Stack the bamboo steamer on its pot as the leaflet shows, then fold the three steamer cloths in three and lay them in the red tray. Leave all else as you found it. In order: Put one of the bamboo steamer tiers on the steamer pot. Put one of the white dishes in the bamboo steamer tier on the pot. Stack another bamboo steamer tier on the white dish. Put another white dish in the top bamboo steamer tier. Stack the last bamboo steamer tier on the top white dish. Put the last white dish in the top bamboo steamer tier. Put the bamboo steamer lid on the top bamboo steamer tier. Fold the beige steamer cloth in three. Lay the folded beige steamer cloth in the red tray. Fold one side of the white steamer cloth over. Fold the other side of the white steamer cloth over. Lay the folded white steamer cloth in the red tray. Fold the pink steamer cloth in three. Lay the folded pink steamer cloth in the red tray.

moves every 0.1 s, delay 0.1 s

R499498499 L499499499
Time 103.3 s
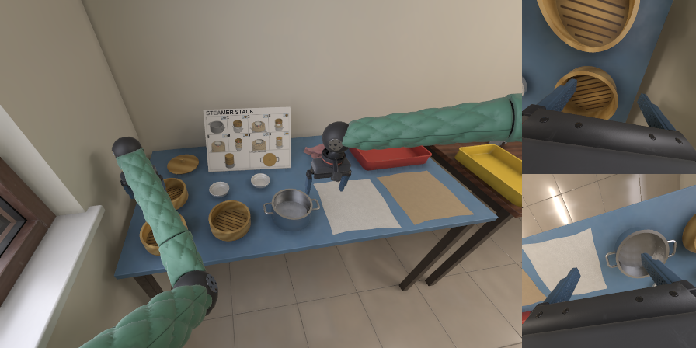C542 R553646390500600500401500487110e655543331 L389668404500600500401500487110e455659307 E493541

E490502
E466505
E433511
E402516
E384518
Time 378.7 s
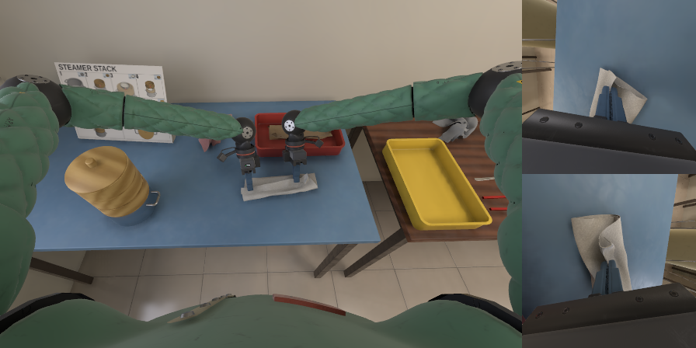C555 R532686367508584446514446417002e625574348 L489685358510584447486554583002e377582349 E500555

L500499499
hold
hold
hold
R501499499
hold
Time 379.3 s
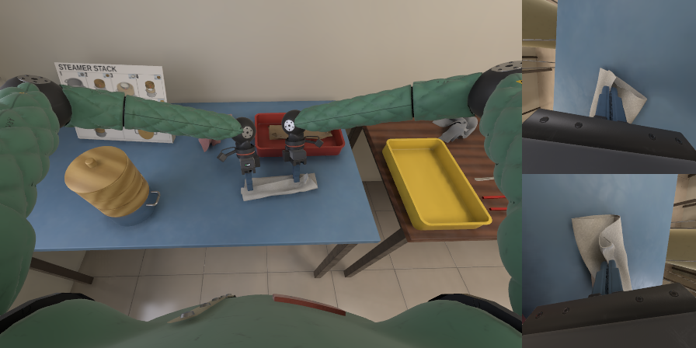C555 R532686368509584446514446417002e625574348 L489685358510584446486554583002e377582349 E500555

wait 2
R500498499500500500515 L499498499500500500515
R500497499500500500510 L499497499500500500510
R500496499 L500496499
R499496499500500500514 L500496499500500500506
R499497499 L500497499
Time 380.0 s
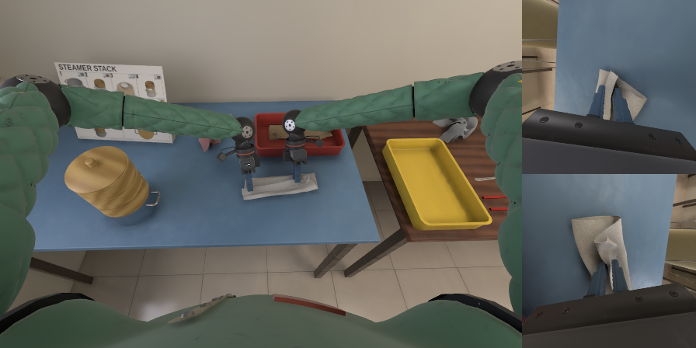C555 R533685367508584446514446417012e626574348 L489684358510584446486554583012e377582349 E500555

R499497499500500500512 L500497499500500500506
R500496499 L500497499
R500496499500500500504 L500497500501500501503
R499497502503500500500 L499497503503500501500
R499497506506500500500 L499498507505500501503
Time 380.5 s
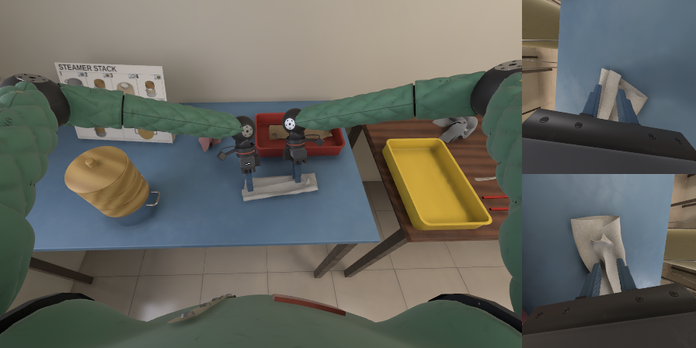C555 R532684368508584446514446417028e626574348 L489683358509584447486554583027e377581349 E500555

R498497509507500501500 L498498510507500501500
R498497509508499502500 L498498510508500501500
R498496508509500502500e498495502 L497496508510500501500
R499494506510500501503 L498494506510500502496
R499490503511500502500 L498489503511500502500e502486504
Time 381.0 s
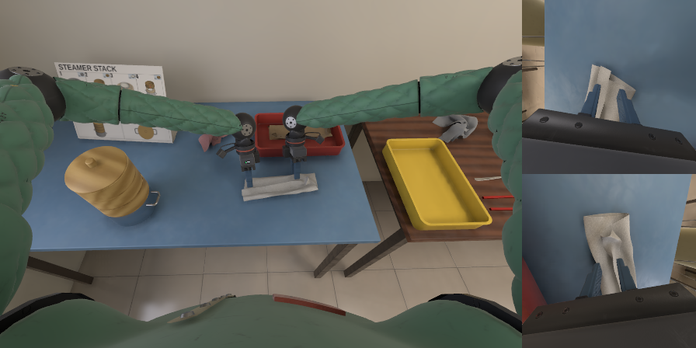C555 R531683372507590458515457411028e627570348 L488683363508591458485542589030e376577349 E500555

R500487500512500502494 L500485500512500502493e501483504
R501486498513500502500 L501484498513500502496e500484503
R501486497513500502493 L501486497513500502493
R500488495511500502500 L500488495511500502500
R501490493510500502493 L501490493510500502493
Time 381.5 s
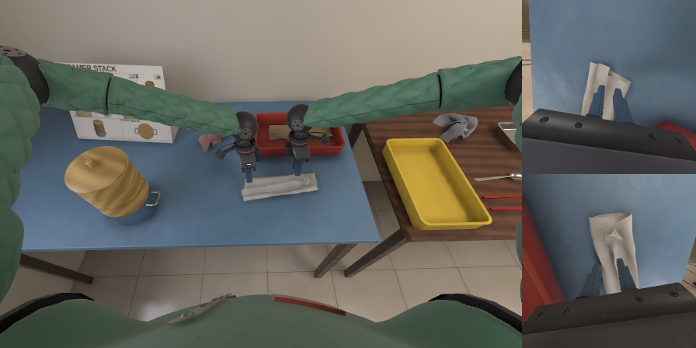C555 R531677373503598480517479404022e634563345 L488676364504598480484520597016e375567351 E500555

R501493491510500502500 L501493490510500502500
R501496488509500501494 L501497487509500502497
R502497486508500501500 L502498486508500502500
R501497487508500501497 L502498488508500501497
R500498492505500501500 L501498492
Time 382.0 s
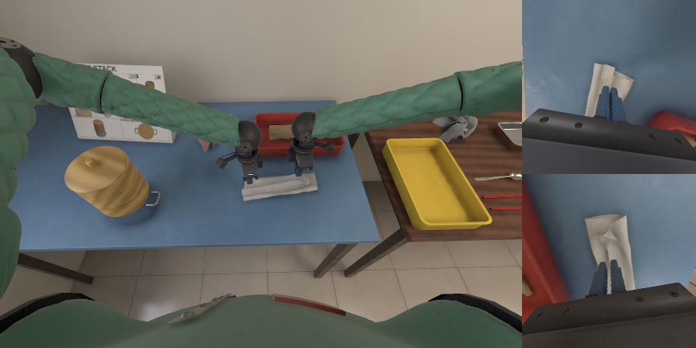C555 R532674367500600499517499401000e642561339 L489673358500600499483501599000e375564352 E500555

hold
R499499499 L499499499500500500500
hold
R500499498 L499500498
R503503496500502500500 L500504495e505503502
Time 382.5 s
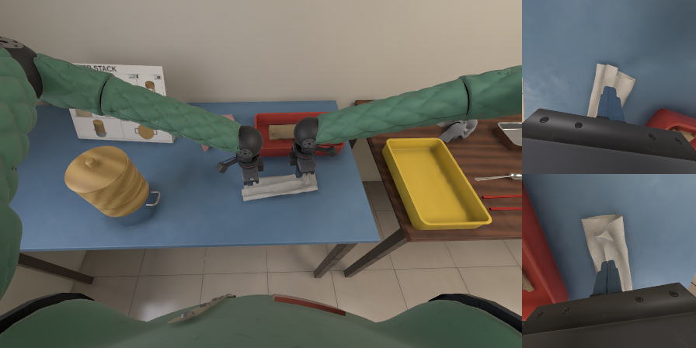C555 R532674366499600502517502401000e642562339 L489673357500600502483498599000e375564352 E500555

R505508493500503500500 L501509492
R506511491500503500500e500507499 L502511491501499500500
R506510492501503500500 L501511491
R506509492501503500500 L500511492
R506509492500503500500 L500511493
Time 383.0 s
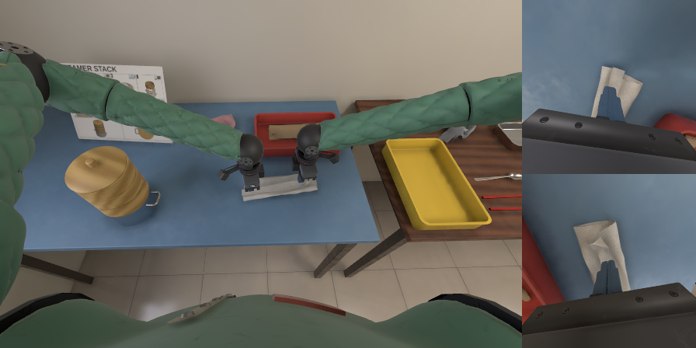C555 R535679363499600502512502401000e645565337 L490679354500600503482497598000e377569352 E500555

R505509493500503500500 L501510494500499500500
R504509495 L501510495
R502509497 L500509498
R500509498 L499508499
R499508499 L499506499
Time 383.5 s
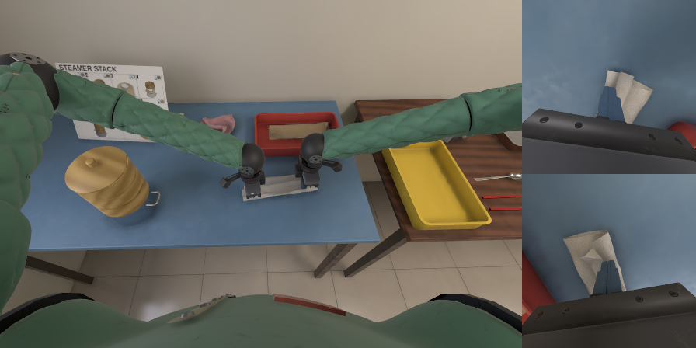C555 R538685361499600502509502400000e646568335 L490685352500600502481498598000e378573352 E500555

R499506499 L499505499
R499505500 L499503499
R499504500 L500502499
R499503499 L500502499
R500502499 L500503499
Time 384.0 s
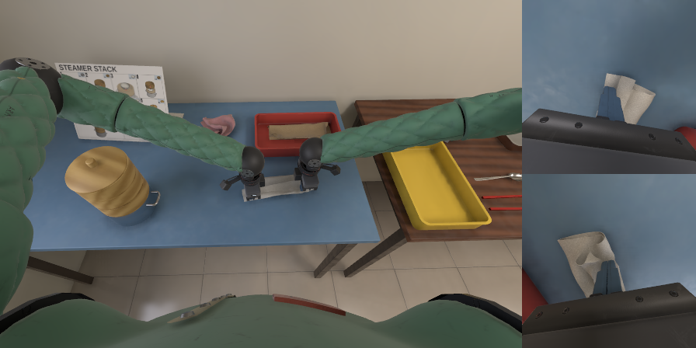C555 R538689361499600502509502400000e645571336 L490688352500600502481498598000e379575352 E500555

R500502499
hold
hold
hold
R500502500500501500509 L499500501500500500514
R500501502500501500516 L499500503500500500516
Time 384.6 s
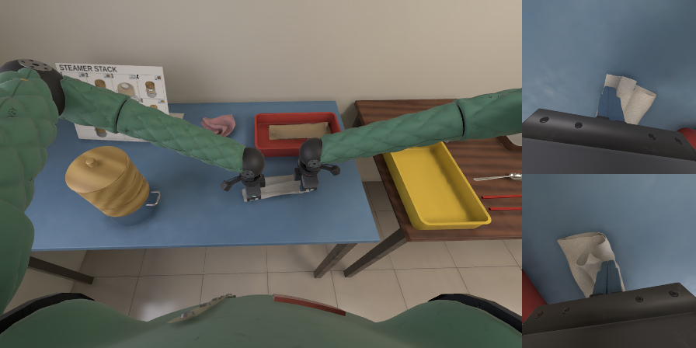C555 R538689361499600502509502400000e645571336 L491689352500600503481497598000e379575352 E500555

R500501504e494499505 L499500504
R499501503500500500508e494500505 L498500503500500500520
R499501503 L498499504e502497502
R499501503500500500507 L498499504500500500508
R498501504 L498499504
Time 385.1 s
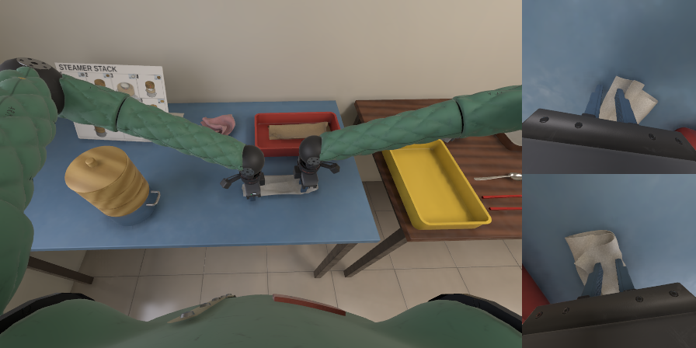C555 R538688363499600502508502400024e644570337 L490688354499600502481498598023e380574353 E500555

R498501504500500500508 L498499503500500500508
R499501504 L499499503
R500501503501500500507 L499499503500500500507
R500501504 L499499504
R499501504501500500508 L498498503500500500508
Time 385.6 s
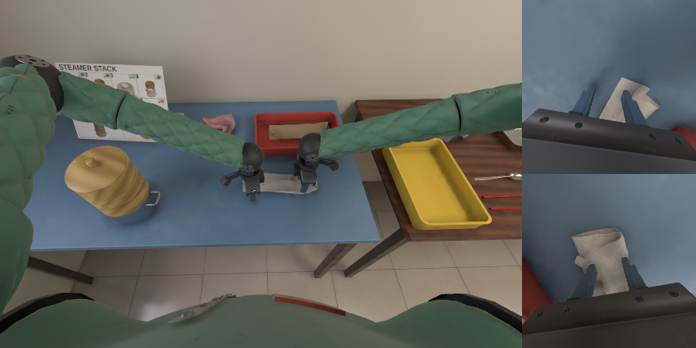C555 R538688366499600502508502400046e643570337 L490688356499600502481498598046e380573353 E500555

R499501504 L498498503
R499501503501499500508 L499499503500500500508
R498501504 L499499503
R498501504500500500508 L499499504501500500508
R499501504 L498499504
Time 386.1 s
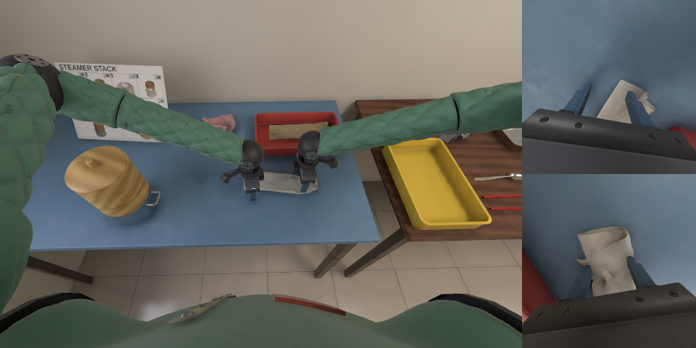C555 R537688368499600502509502400062e643569338 L489688359499600502482498598062e379573353 E500555

R499501503501500500507 L498499503500500500508
R499501504 L498499503
R500501503 L498499503
R500501502
hold
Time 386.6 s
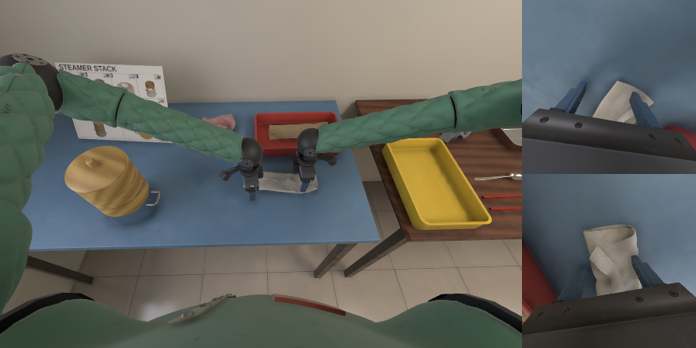C555 R537688370499600501508501400078e642569339 L489688361499600502481497598078e379573352 E500555

hold
hold
R499494500 L500492499
R499488500 L500486499
R499485499e499492502 L500484500
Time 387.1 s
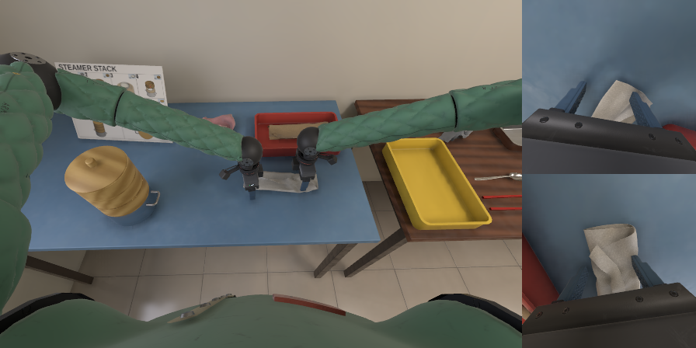C555 R537687371499600501508502400078e642569338 L489686361499600502482497598078e379572352 E500555

R499484498501500500493 L500484500500500500493
R499485497500501500500 L501486500500502500500
R498488497500502500500 L502490500500504500500e503493503
R498490496500502500493 L503491502500505499493e504493503
R498491494500502500500 L503490503500505500500
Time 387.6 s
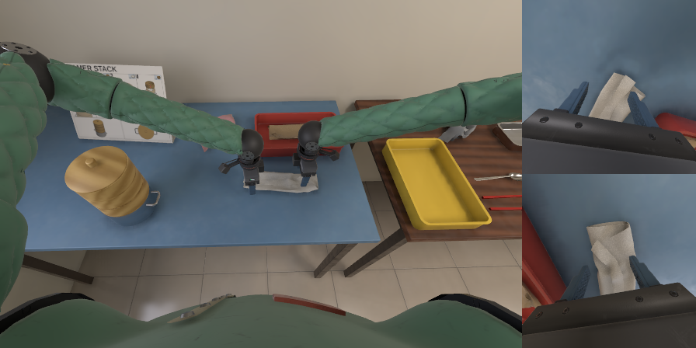C555 R536680370499600502506502400063e643565338 L490680362500600503485497599064e378568353 E500555

R498491494500502500493 L503491502500505500493
R498491494500502499500 L503492501500505500500
R497491494500503499493 L502491502500505500493
R496491494500503500500 L502491502500505500500
R497491494500502500493 L503491502500505500493
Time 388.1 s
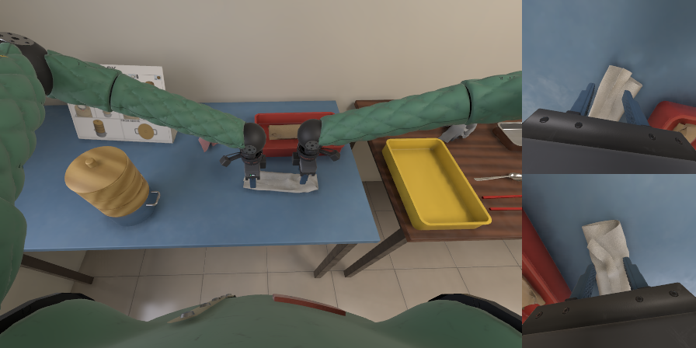C555 R535676367500600502502502400050e644563337 L491676364500600502495498600050e379564354 E500555

R498491494500502500500 L504491502500505500500
R498494496500501500493 L502494501500503500493
L500498499
R499499499500500500493 L499500498500500500493
L499499499
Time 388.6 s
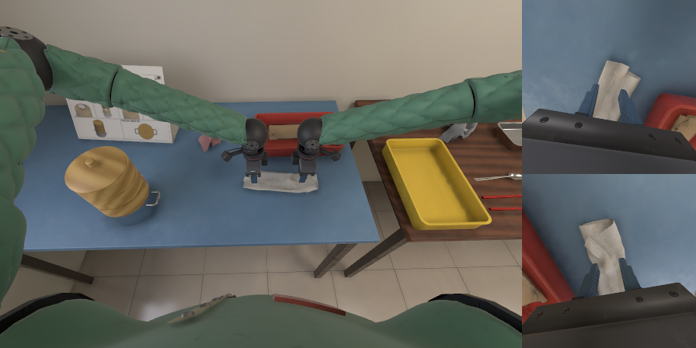C555 R535674366500600502500502400028e645563337 L493673364500600502501498600029e380562355 E500555

R499498498500500500493 L499499499500500500493
hold
R499499499500500500493 L500499499500500499493
hold
R499499499500500500494 L499499499500500500494
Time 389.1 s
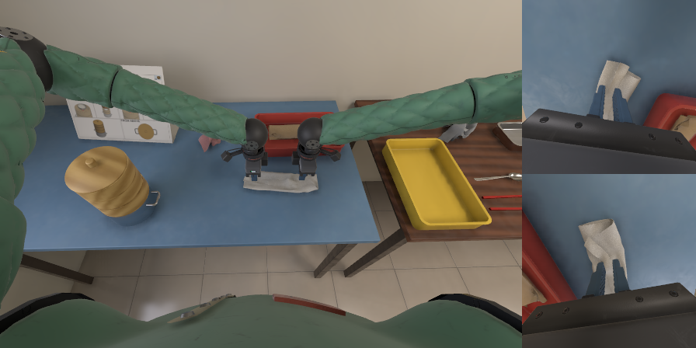C555 R535674365499600502500502400015e645563337 L493673365500600502501498600015e380562355 E500555

hold
R500498499500500500497 L499498499500500500497
hold
R499499499
R498501498 L501501498501501500500
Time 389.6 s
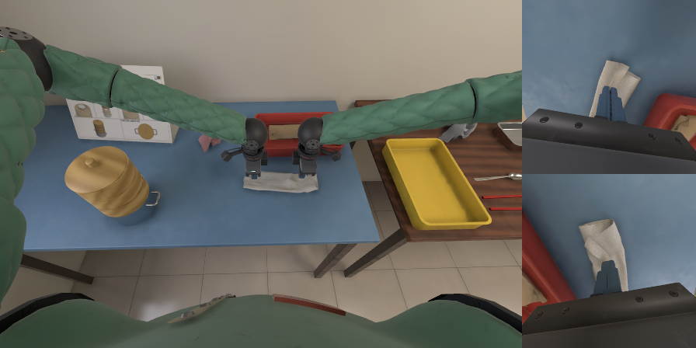C555 R535674365499600502500502400000e645563337 L493673365500600502501498600001e380562354 E500555

R497505497501501499500 L503505497501502500500
R497508496502501499500 L505508497502503500500
R496509496502501500500 L505508498502503500500
R496508496502501500500 L505507498502503500500
R497508495502501500500e494506504 L505507498502503499500
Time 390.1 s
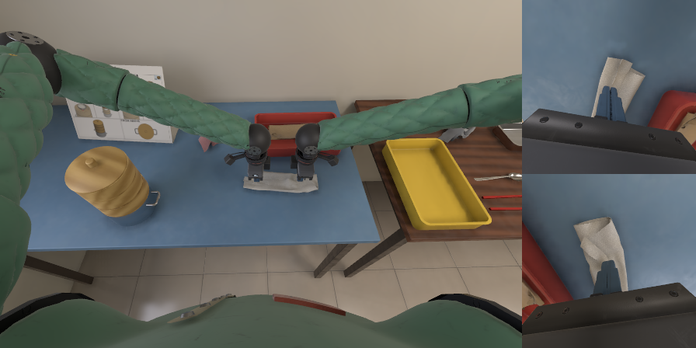C555 R534678364500600504498504400000e644565337 L495677364500600504505496600001e383564355 E500555

R497508495502501500500 L506508497502503499500
R496507496502501500500 L506507497502503500500e510505504
R497507497502501500500 L505507497502503500500e511504504
R498508497 L503508498
R499508497 L501508498
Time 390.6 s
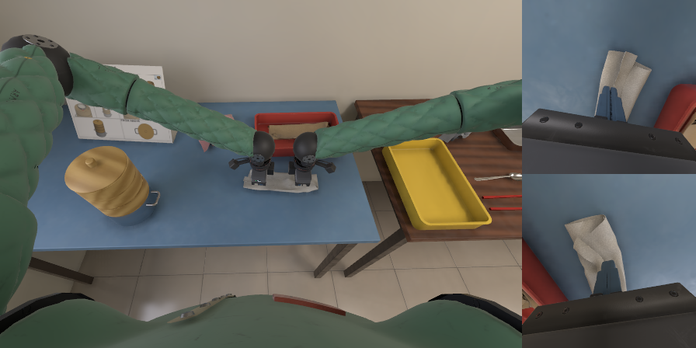C555 R532683363500600507496507400000e642569338 L499682363501600508511492599001e387567357 E500555

R499508498 L499508498
R499507499 L499507499
R500506499 L499507499
R500505499 L498506498
R500504499 L499505498
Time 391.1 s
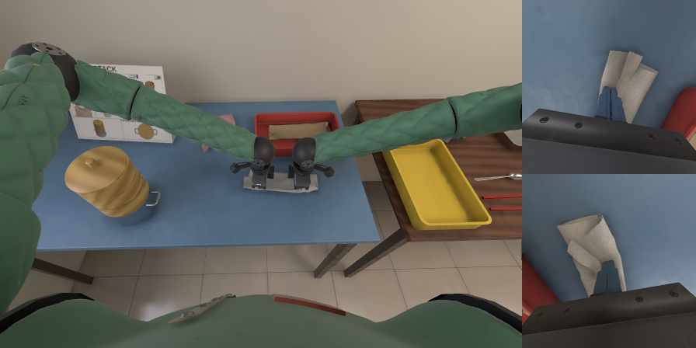C555 R533687362500600507496507400000e641571338 L499686363501600508511492599001e388570357 E500555

R499503499 L499504499
R499503499 L499503499
R499502499 L499502499
hold
hold
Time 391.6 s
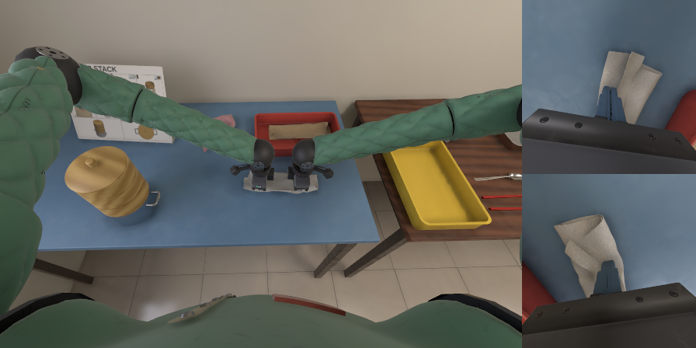C555 R532689363499600507496507400000e641573338 L499688363501600508511492599001e388572357 E500555

hold
R500501501501500500508 L499500501500500500508
R500501502501500500513 L499500502500500500512
R500501502 L499500503
R500501502500500499507 L499500504500500500509
R500501503 L499500504
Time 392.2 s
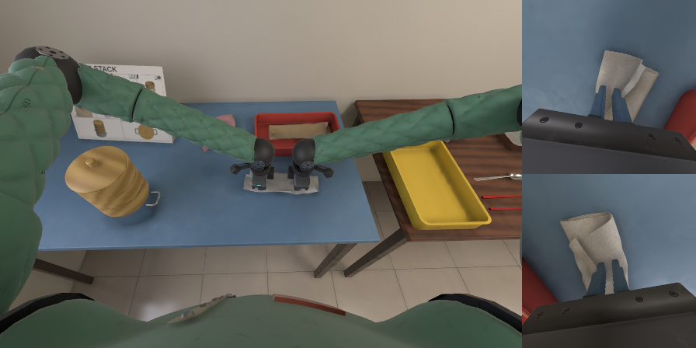C555 R533689364499600508496508400013e641573339 L499688364501600508511492599013e389571357 E500555

R500501503500500500506 L499500503501500500506
R500501503 L499499503
R500501503500500500507 L499499503500501501507
R500501503 L500500503
R500501503501500499506 L500500503501500500506
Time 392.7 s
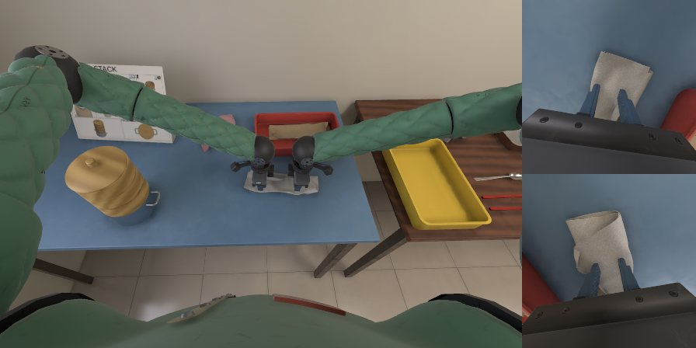C555 R533688366499600507496507400033e641572339 L499688366501600508511492599033e389571357 E500555

R500502503 L499500503
R500502503501500500507e494501504 L498500503500500500507
R500502503 L499499504
R500502503501500500506 L499499503500500500507
R500501504 L500500503
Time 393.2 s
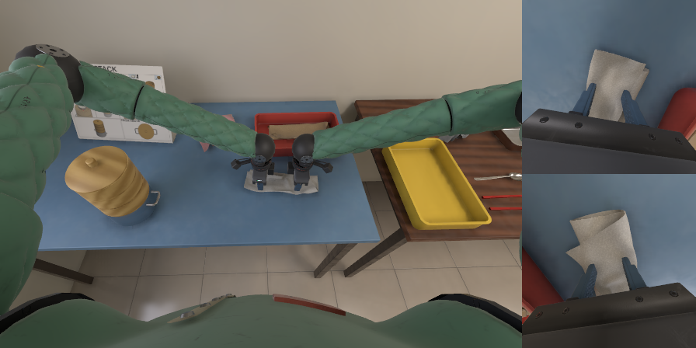C555 R533688368499600507496507400046e640571340 L499688368501600507511493599046e389571358 E500555

R500501503501500499507 L500500503501500500506
R500501503 L499499503
R500501503501500500506 L499500503501500500507e503501501
R499501503 L499500503e505499502
R499501503 L500500503e503502501
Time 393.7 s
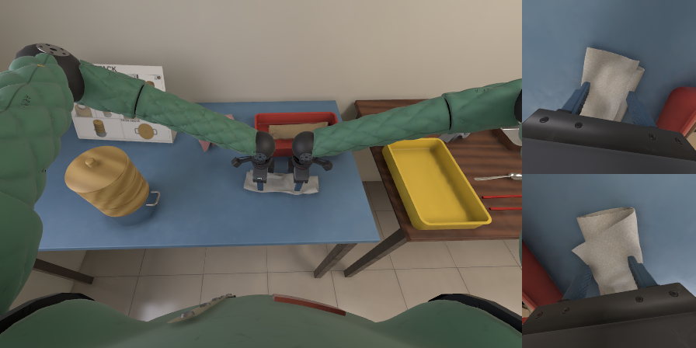C555 R533688370499600507496507400066e640571340 L499688370501600508511492599066e390570358 E500555

Le501504500
hold
hold
R500495500 L500493499
R500489500501500500497 L500486500500499500497
